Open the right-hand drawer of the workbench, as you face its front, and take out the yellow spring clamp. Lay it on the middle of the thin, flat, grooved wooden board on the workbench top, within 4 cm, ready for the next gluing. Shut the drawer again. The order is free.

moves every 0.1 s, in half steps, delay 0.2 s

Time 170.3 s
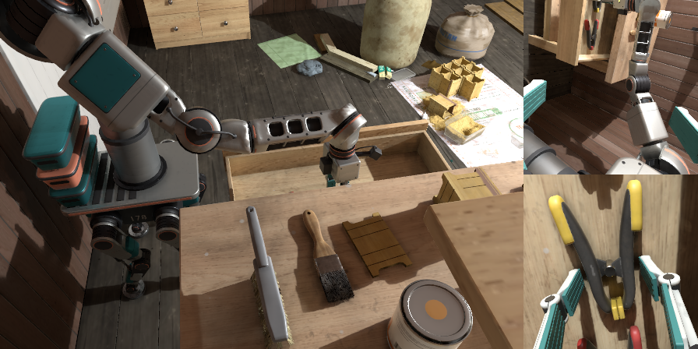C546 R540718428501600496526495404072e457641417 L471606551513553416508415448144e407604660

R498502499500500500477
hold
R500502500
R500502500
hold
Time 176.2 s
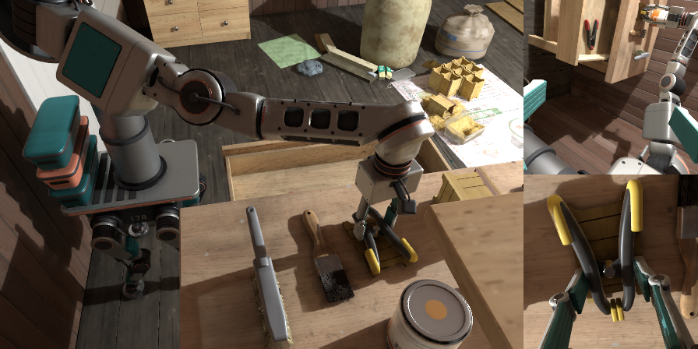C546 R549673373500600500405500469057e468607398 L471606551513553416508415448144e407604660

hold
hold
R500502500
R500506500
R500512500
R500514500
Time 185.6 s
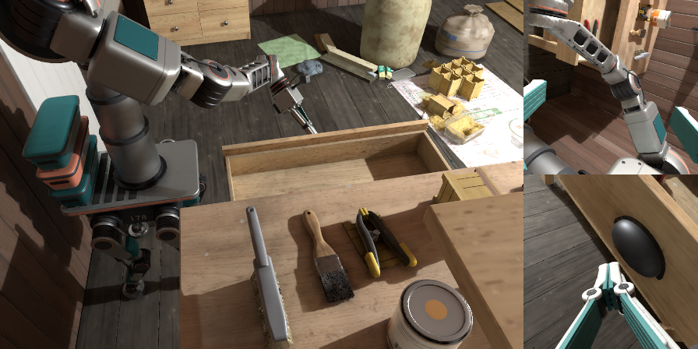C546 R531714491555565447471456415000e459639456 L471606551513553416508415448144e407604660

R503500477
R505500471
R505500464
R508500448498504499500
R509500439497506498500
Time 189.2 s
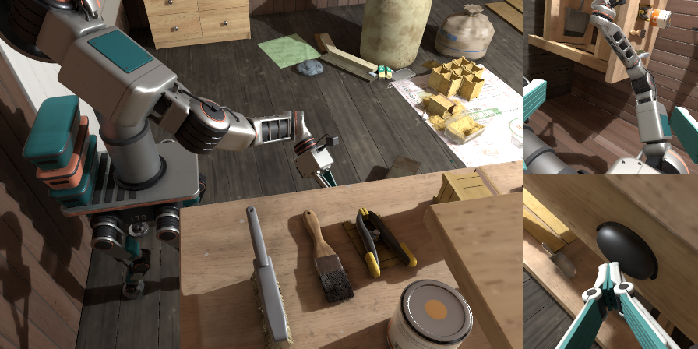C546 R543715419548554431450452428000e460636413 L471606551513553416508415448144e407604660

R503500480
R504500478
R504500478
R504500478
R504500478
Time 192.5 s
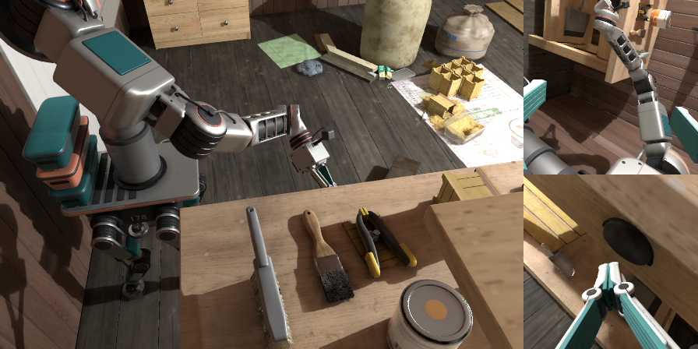C546 R538708422548554431450452428014e459635409 L471606551513553416508415448144e407604660

R466458557497500500540
R466456557500502500540
R467456555500502500540
R468458554500500500540e496514518
R469462547499500502528
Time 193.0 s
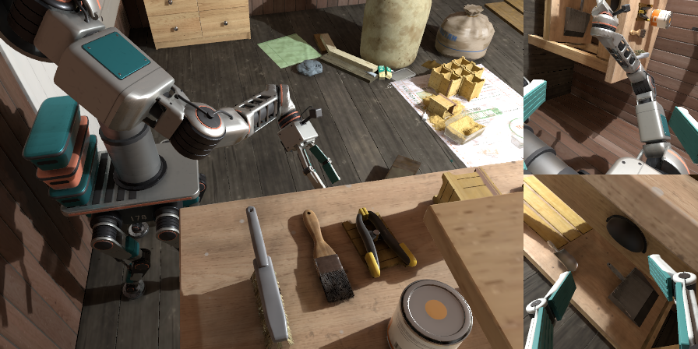C546 R531699434548554431450452428116e458637411 L471606551513553416508415448144e407604660

R473468538
R481474528498502499500
R488484519
hold
hold
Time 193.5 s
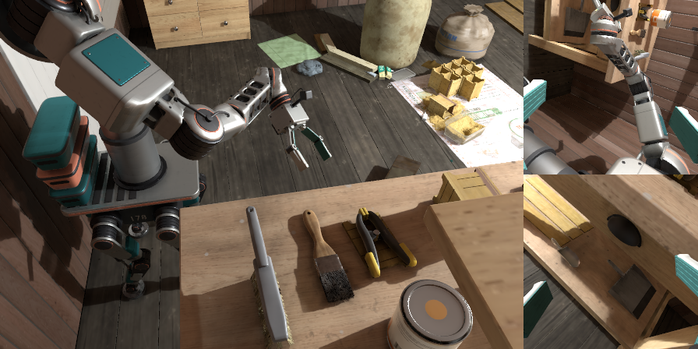C546 R526693441548554431450452428144e456640414 L471606551513553416508415448144e407604660

hold
hold
hold
hold
hold
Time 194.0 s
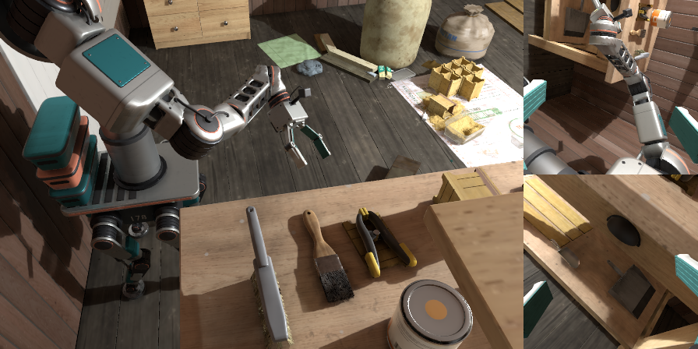C546 R526693442548553430450452428144e456641414 L471606551513553416508415448144e407604660

hold
hold
hold
hold
hold
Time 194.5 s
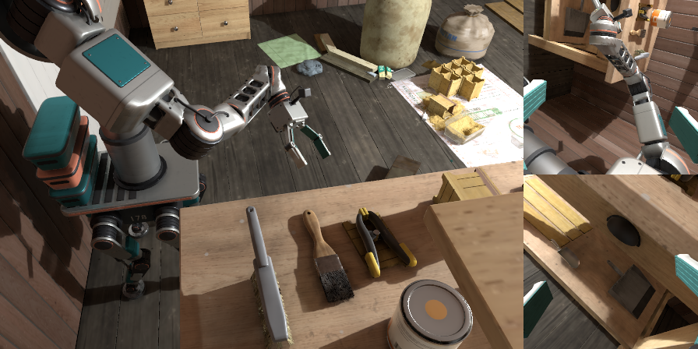C546 R526693442548553430450452428144e456641414 L471606551513553416508415448144e407604660

done
